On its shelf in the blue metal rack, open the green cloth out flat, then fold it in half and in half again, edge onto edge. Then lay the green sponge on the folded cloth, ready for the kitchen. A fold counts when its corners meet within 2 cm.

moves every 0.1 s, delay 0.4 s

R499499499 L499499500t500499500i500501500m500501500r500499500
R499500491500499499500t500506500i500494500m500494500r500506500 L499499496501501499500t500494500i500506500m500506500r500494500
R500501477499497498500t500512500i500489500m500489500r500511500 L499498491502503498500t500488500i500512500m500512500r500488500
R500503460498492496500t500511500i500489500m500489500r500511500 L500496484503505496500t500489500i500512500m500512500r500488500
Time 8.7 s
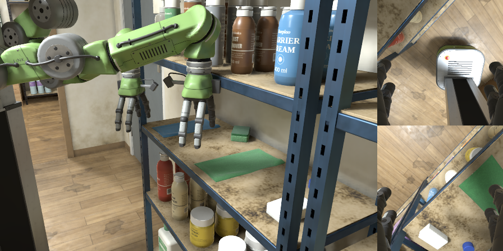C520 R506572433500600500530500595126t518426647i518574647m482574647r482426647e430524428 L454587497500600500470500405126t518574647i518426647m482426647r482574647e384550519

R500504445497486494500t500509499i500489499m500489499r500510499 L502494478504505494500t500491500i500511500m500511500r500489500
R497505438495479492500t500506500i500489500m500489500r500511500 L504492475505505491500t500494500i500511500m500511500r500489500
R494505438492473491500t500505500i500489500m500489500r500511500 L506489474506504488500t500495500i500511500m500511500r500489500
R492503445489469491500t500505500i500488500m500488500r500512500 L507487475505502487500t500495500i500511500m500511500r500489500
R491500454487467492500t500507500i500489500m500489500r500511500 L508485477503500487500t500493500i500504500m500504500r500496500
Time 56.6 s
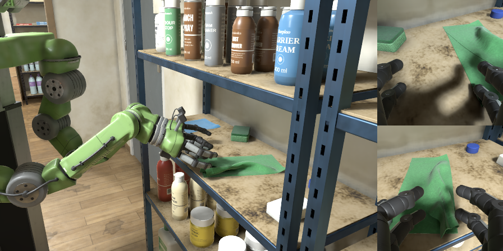C520 R515601459590543511513500401042t518471647i518529647m482529647r482471647e393610432 L514609497591540493491503400100t518558647i518442647m482442647r482558647e398631515

R506500497i500495500m500495500
R511500495t500505500i500495500m500495500r500505500
R514501493501500500500t500502500i500499500m500498500r500501500
R514502493t500507498i500489497m500490497r500510497
R512504495t500502500i500498500m500498500r500502500
R507508497t500506499i500491498m500491498r500508498
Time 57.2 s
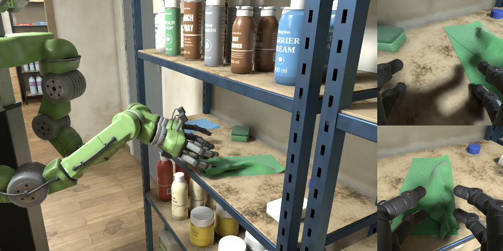C520 R517601458590543512513500401033t518476646i518524647m482525647r482475646e395609432 L514609497591540493491503400100t518558647i518442647m482442647r482558647e398631515

R502512498t500511496i500484494m500484494r500516494
R499513500t500498501i500503501m500502501r500498501
R498510503
R499507505t500492503
R499505505i500505501
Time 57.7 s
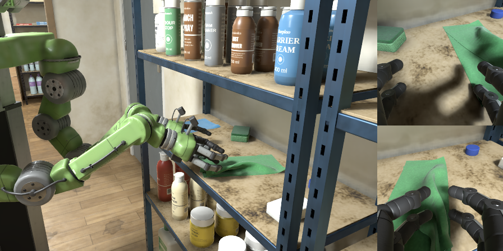C520 R523604456590543512513501401019t518482646i518517645m482517645r482482645e398609432 L514609497591540493491503400100t518558647i518442647m482442647r482558647e398631515

R499504504
R499505502
R499505501
Rm500501500
hold
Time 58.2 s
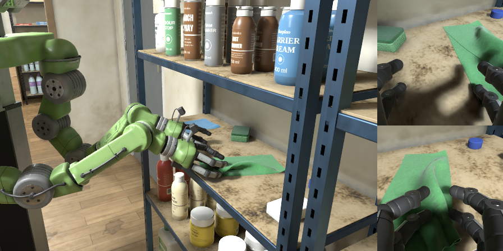C520 R523609457590543512513501401025t518479647i518521647m482520646r482480646e397611432 L514609497591540493491503400100t518558647i518442647m482442647r482558647e398631515

Rr500498501
hold
Rr500488501
hold
Rr500487501
Rr500487501
Rr500486501
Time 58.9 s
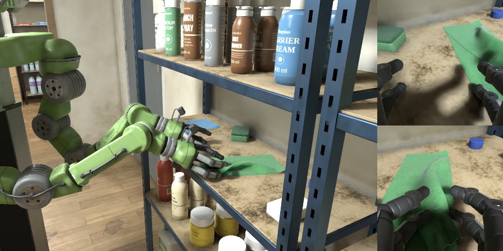C520 R523609458590542512513500401026t518479647i518521646m482521646r482480646e397611432 L514609497591540493491504400100t518558647i518442647m482442647r482558647e398631515

Rr500486501
Rr500487500
hold
hold
Lr500500501
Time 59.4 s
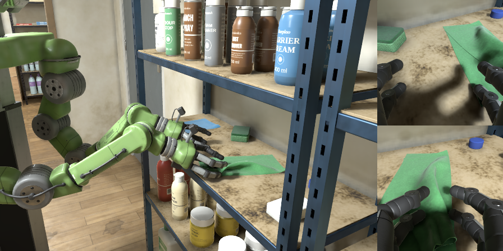C520 R523609458590542512513501401026t518479647i518521646m482519646r482468646e397611432 L514609497591540493491504400100t518558647i518442647m482442647r482558647e398631515

hold
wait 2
Rr500486500
hold
Lr500499500
Rr500490500
